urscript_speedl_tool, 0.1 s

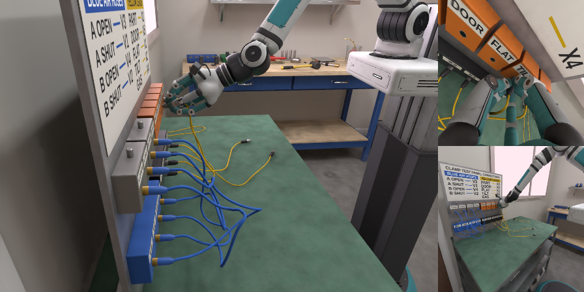R -125 243 748, -87 48 2, 5 5 100, 8, tips 0 -10 146, 11 -3 147, 6 10 146, -8 12 146, -13 -4 146. Base. Camera 520, 0 45 90, 100 -1 0

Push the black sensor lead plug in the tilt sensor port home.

speedl(in_tool([0.001, -0.001, 0.010, 0.00, 0.02, 0.00]), a=5)
rq_move(216)
set_thumb([0.000, 0.000, 0.000])
set_index([0.000, 0.000, 0.000])
set_middle([0.000, 0.000, 0.000])
set_ring([0.000, 0.000, 0.000])
set_little([0.000, 0.000, 0.000])
set_base([0.000, 0.000, 0.00])
